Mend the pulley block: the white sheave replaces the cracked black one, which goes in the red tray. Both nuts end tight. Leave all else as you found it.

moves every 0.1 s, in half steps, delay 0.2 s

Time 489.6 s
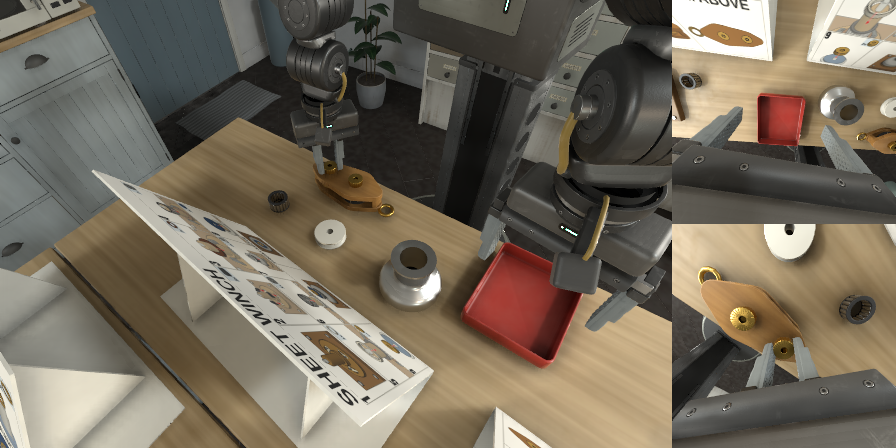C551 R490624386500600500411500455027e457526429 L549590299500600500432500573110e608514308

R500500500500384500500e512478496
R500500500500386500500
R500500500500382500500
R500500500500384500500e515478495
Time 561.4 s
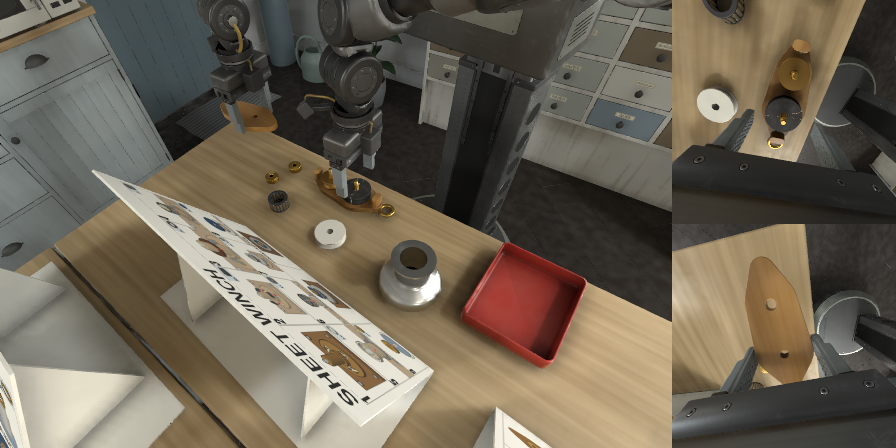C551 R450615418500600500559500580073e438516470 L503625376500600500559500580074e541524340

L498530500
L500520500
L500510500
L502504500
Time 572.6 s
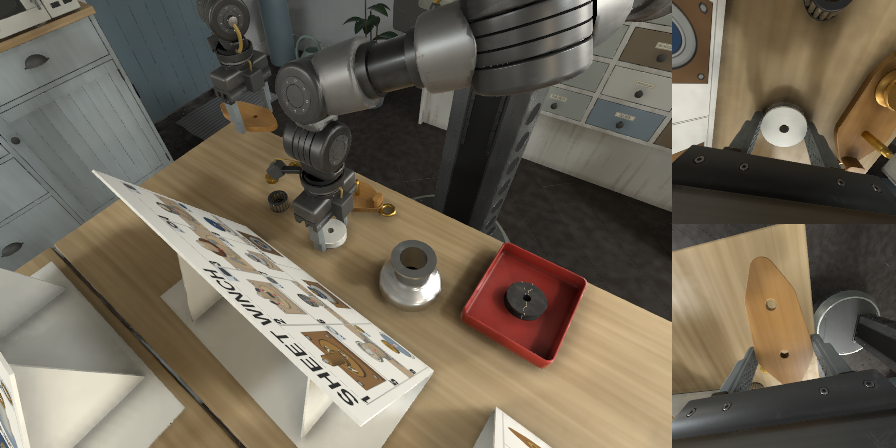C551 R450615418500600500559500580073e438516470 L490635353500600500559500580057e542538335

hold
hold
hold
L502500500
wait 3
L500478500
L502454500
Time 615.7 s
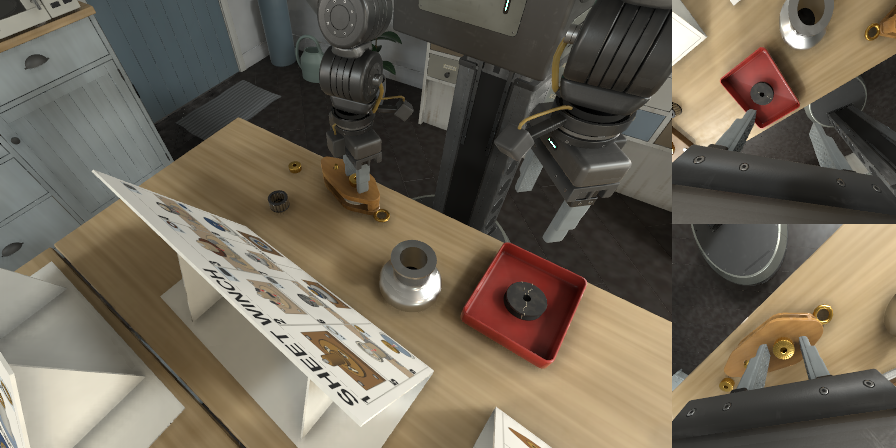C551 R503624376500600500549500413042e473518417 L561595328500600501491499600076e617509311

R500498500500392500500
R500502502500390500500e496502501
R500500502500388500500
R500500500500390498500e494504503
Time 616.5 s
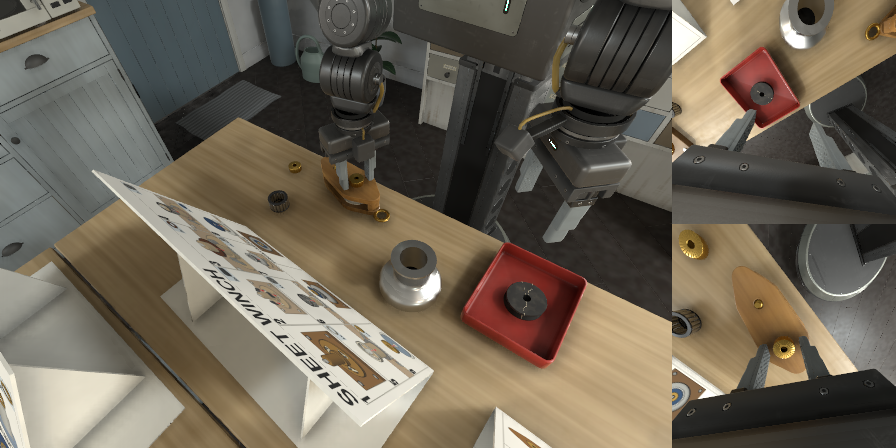C551 R503624376500600500581500558042e476515417 L561595328500600501491499600076e617509311

R500500502500388500500
R500500502500388500500e500500500
R498500500500390500500e498502500
R500500500500390500500
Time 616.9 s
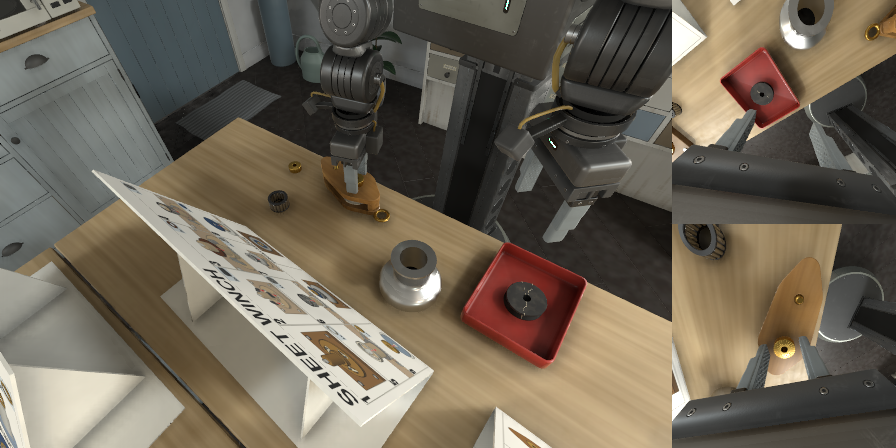C551 R503624376500600500516500599042e476515417 L561595328500600501491499600076e617508311

R500500500500390500500
R500500502500396500500
R500498500500434500500
R500498500500474500500
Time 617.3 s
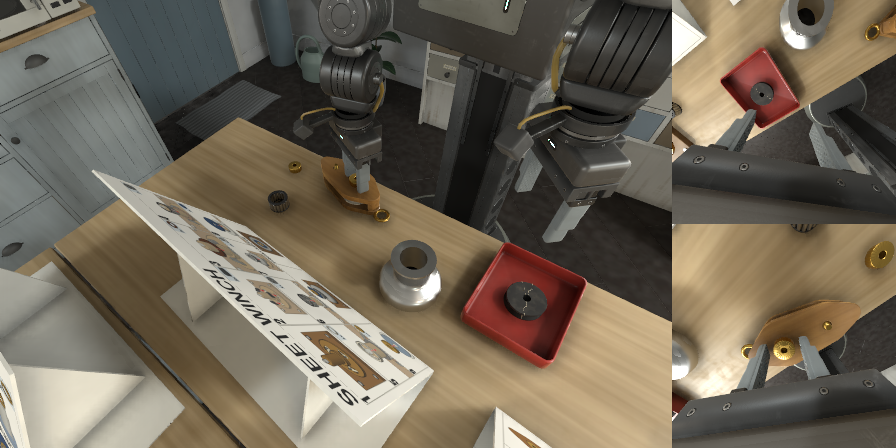C551 R503624376500600500449500586042e477514417 L561595328500600501491499600076e617508311

hold
R498500500500500500460
R500500500500500500460
R500500500500500500460
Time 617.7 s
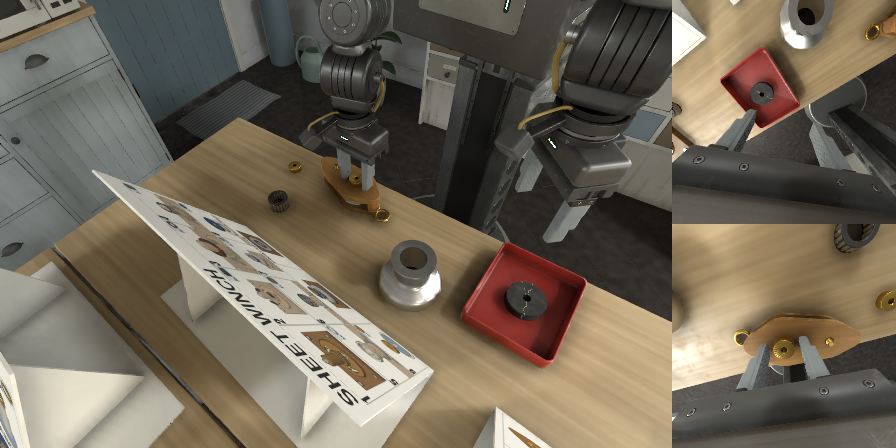C551 R503624376500600500426500568042e478512417 L561595328500600501491499600076e617508311

R500500500500500500460
hold
hold
hold
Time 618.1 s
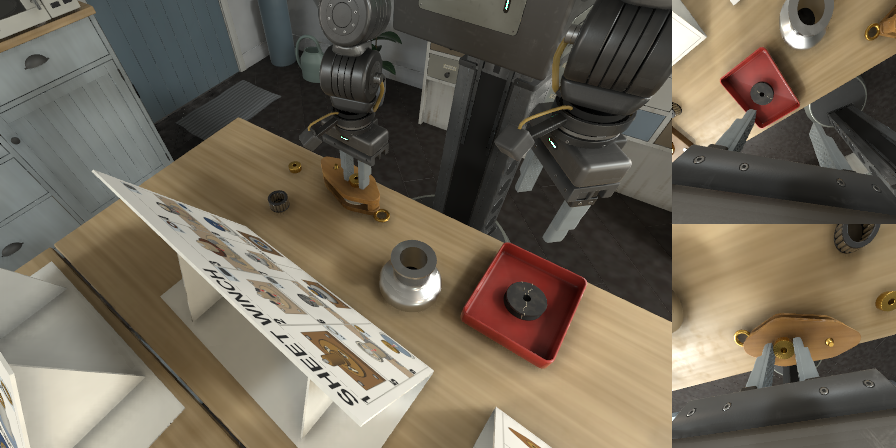C551 R503624376500600500426500568027e478512417 L561595328500600501491499600076e617508311

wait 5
R498502500
hold
hold
R498504500500512500500
R498506500500530500500
R498506500500564500500
R498508500500596500500
R498508500500612500500
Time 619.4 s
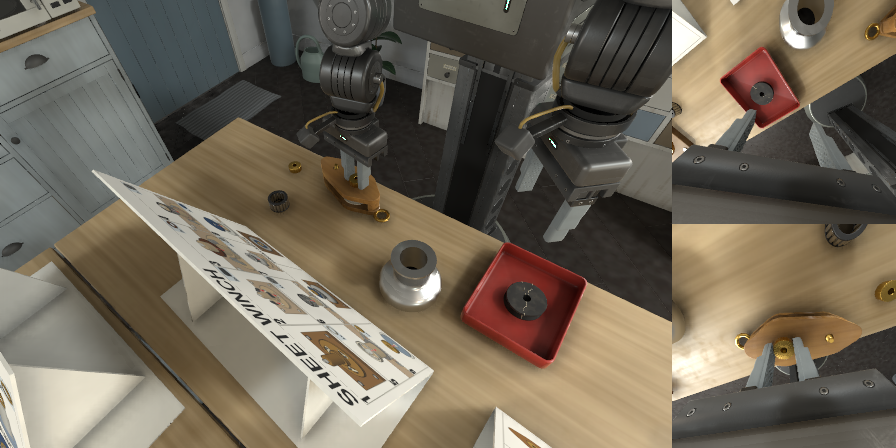C551 R503624376500600500437500578027e478513417 L561595328500600501491499600076e617508311

R498506500500618500500
R498506500500618500500
R498506500500620500500
R500506500500618500500e484526503
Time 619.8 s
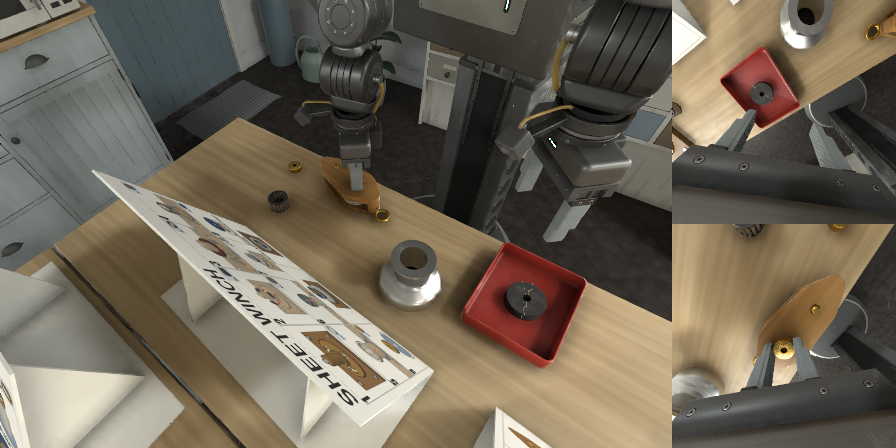C551 R503624376500600500510500599027e473518417 L561595328500600501491499600076e617508311

R500506500500618500500
R500506500500616500500
R500506500500618500500
R500506500500618500500
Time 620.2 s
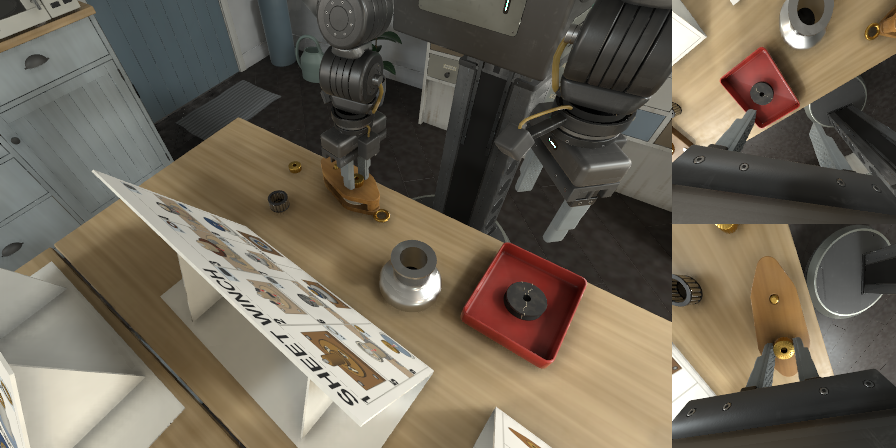C551 R503624376500600500586500550027e469524418 L561595328500600501491499600076e617509311

R500506500500618500500
R500506500500616500500e488524502
R498506500500618500500
R498504500500618500500e498506500
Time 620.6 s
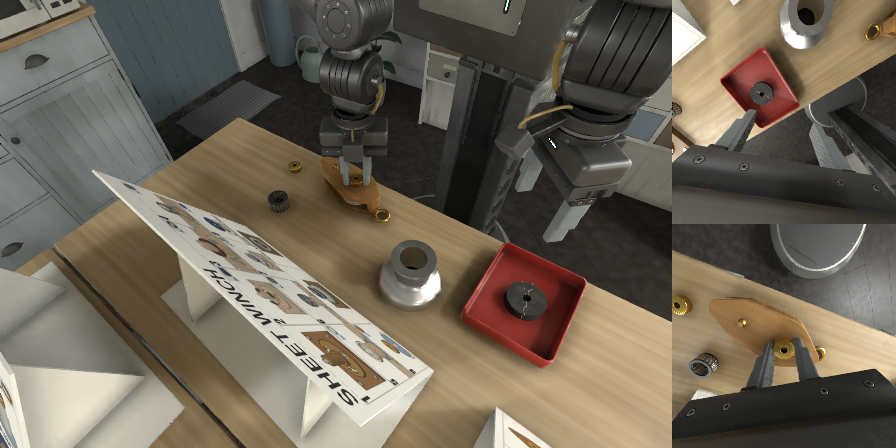C551 R503624376500600500596500470027e467530418 L561595328500600501491499600076e617509311

R498504500500620500500
R498504500500618500500e502496500
R498506500500618500500e500498500
R500506500500618500500
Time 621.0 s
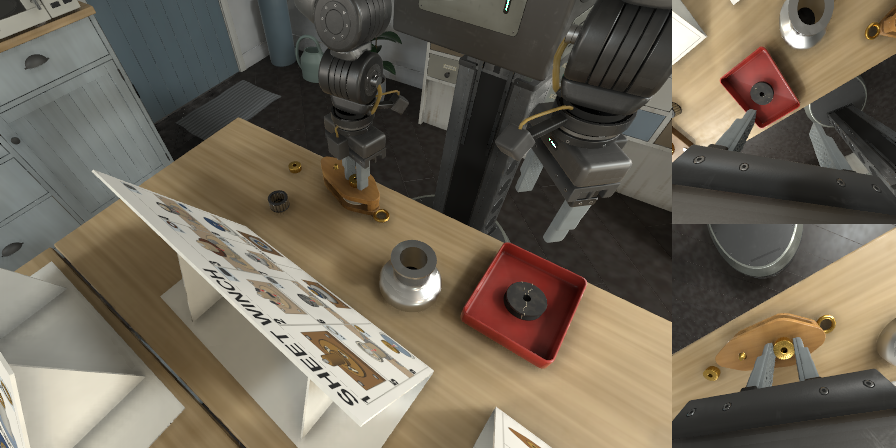C551 R503624376500600500542500409027e466531419 L561595328500600501491499600076e617509311

R500506500500618500500e502504498
R500504500500618500500
R498504502500618500500e502498500
R498504502500616500500e502498500
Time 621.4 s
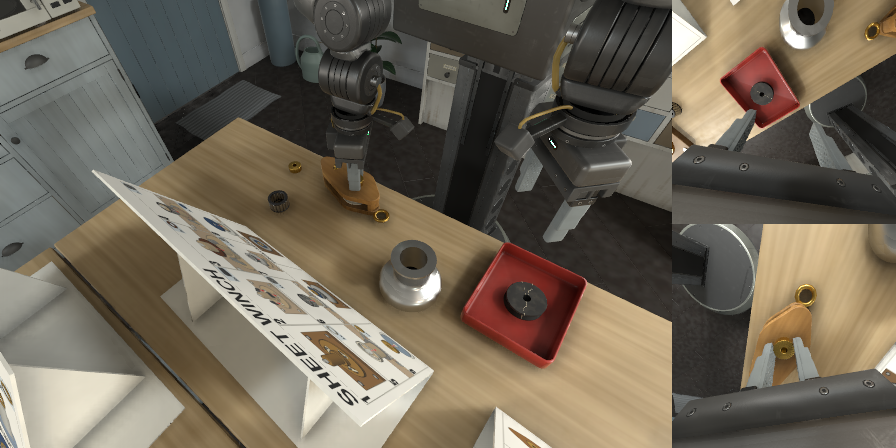C551 R503624376500600500471500404027e466531419 L561595328500600501491499600076e617508311

R498504502500618500500e500500500
R498504502500618500500e504498497
R498504502500618500500
R498504502500618500500
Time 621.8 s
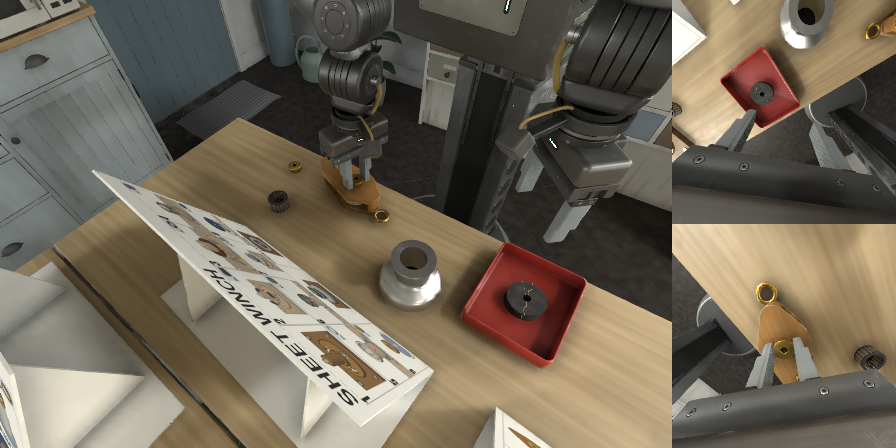C551 R503624376500600500406500467027e466530419 L561595328500600501491499600076e617508311

R500504502502610500500e496522499
R500504502502572500500
hold
R500504502500506500500
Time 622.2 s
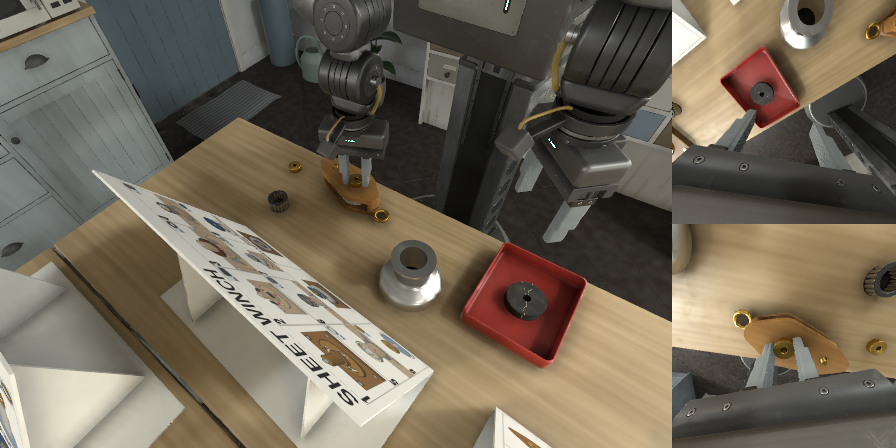C551 R503624376500600500406500533027e465533419 L561595328500600501491499600076e617509311

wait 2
R500502502
R500500502
R500498502
R500496502
R500494502500492500500
R502494500500486500500
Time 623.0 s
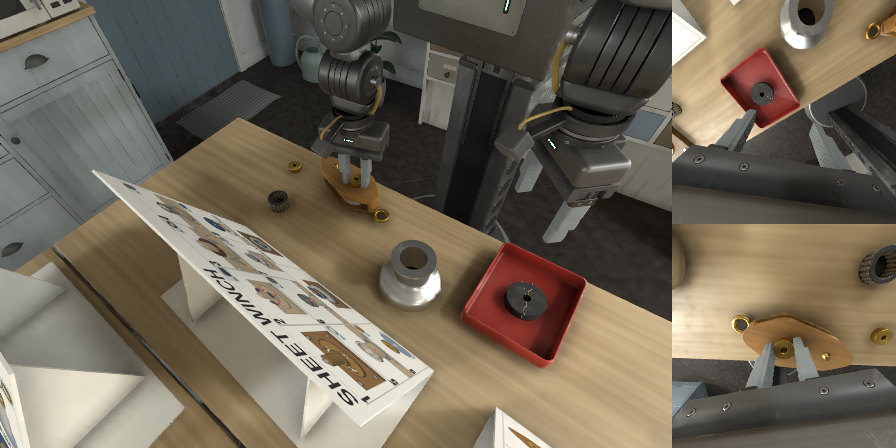C551 R503624376500600500408500538027e465533419 L561595328500600501491499600076e617509311

R502496498500482500500
R502496500500480500500
R500496500500480502500
R498496502500480502500
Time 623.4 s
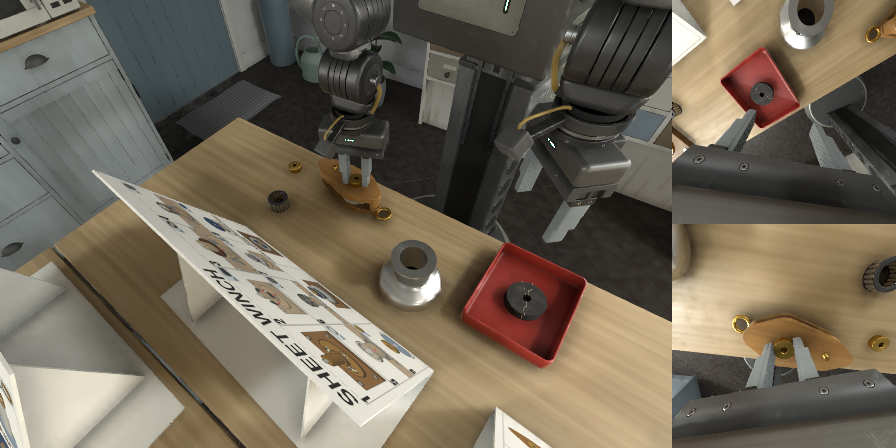C551 R503624376500600500404501527027e465533419 L561595328500600501491499600076e617508311

R498496502502480500500
R500496502502482500500
R500498500
R500500500
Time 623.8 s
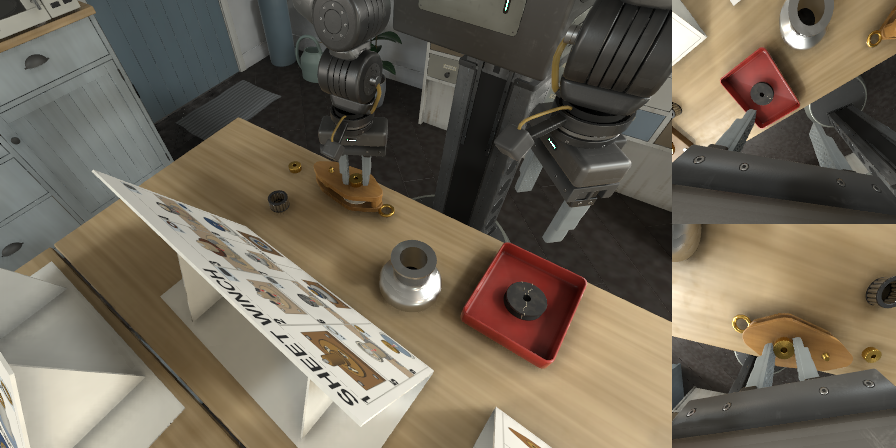C551 R503624376501600500401501513027e465532419 L561595328500600501491499600076e617508311

R500502500
R500502502
hold
hold
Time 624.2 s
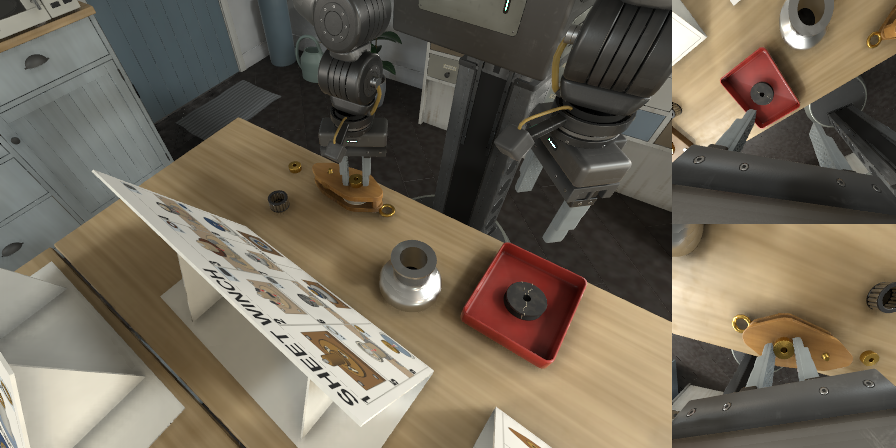C551 R503624376500600500401500512027e466532419 L561595328500600501491499600076e617508311

R500502502500498500515
hold
R500502502500500500500
hold
R500500500
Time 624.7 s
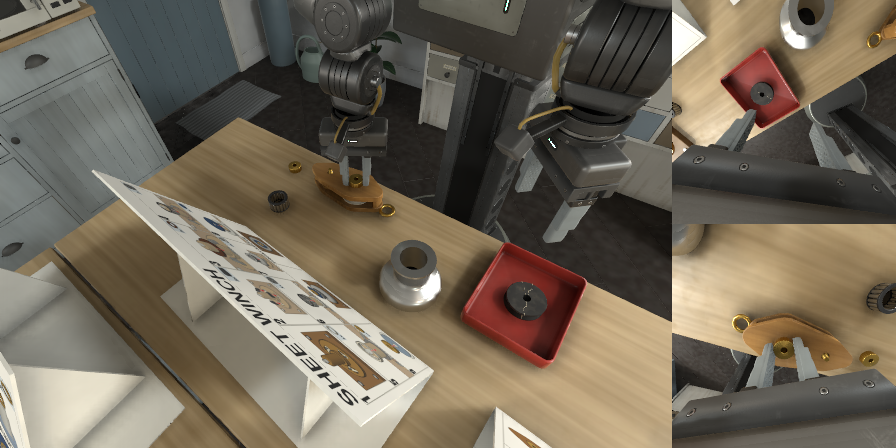C551 R503624376500600500401500512041e466532419 L561595328500600501491499600076e617509311

hold
R500500500500492500500
R500500500500454500500
R500500500500412500500e508478499
R500498500500388500500
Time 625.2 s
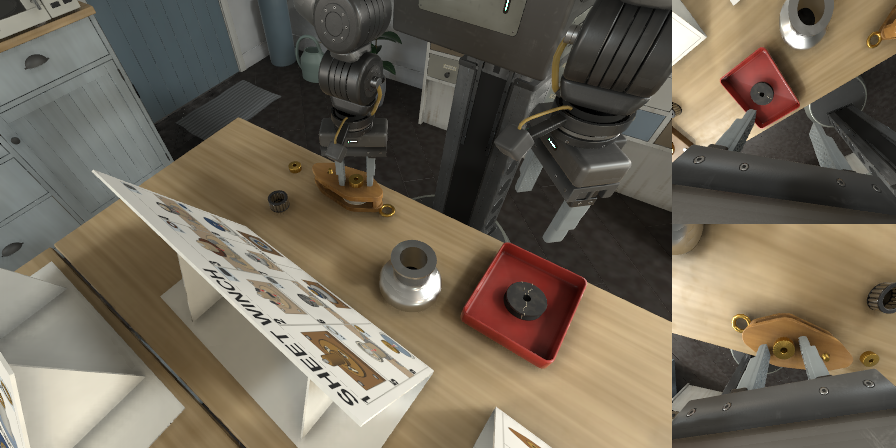C551 R503625376500600500400500507042e466532419 L561595328500600501491499600076e617509311

R500498500500384500500
R500500502500384500500e512474498
R500500502500384500500
R500498500500384500500
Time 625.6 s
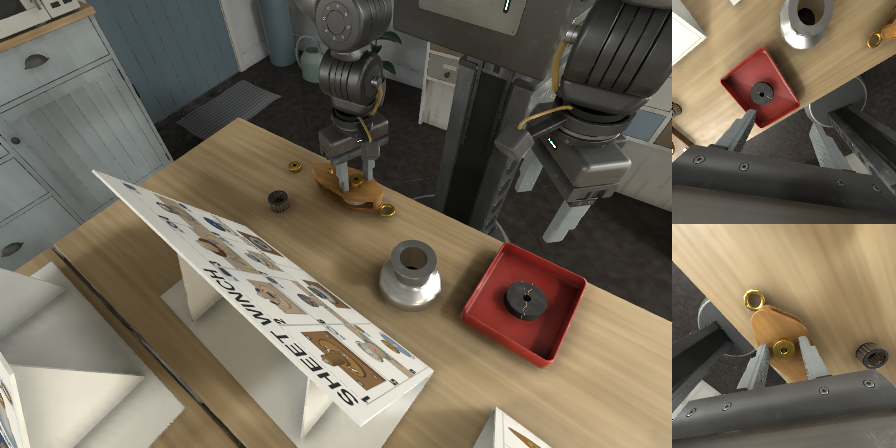C551 R503624376500600500424500434042e468527418 L561595328500600501491499600076e617508311

R502498500500384500500e516474497
R500500500500382500500
R500500500500382500500
R500498500500384500500e518472499
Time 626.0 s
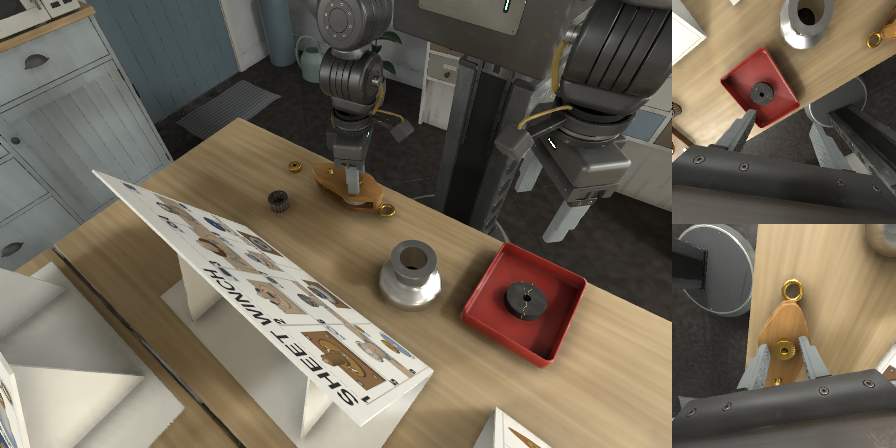C551 R503624376500600500498500400042e471521418 L561595328500600501491499600076e617508311

R500498500500384500500
R500498500500384500500
R500500500500384500500e504492499
R500500500500386498500
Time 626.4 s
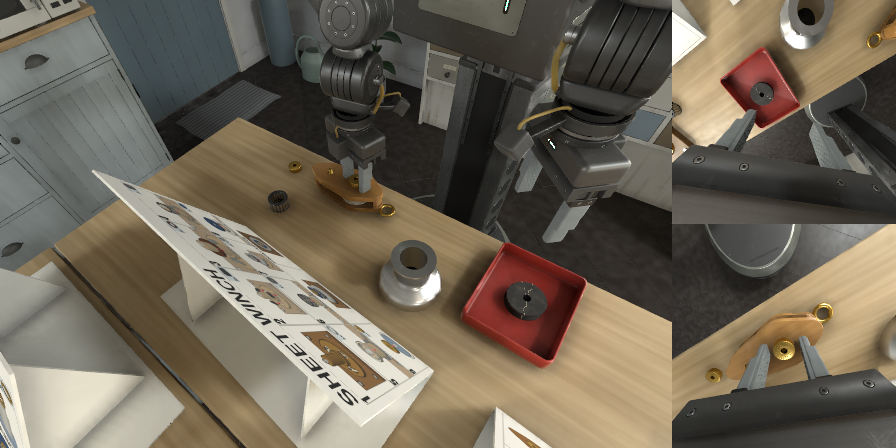C551 R503624376500600500565500424042e474517417 L561595328500600501491499600076e617509311

R498502500500384498500e498502500
R498500500500384500500e498500502
R500500502500390500500e494506501
R500498502500430500500
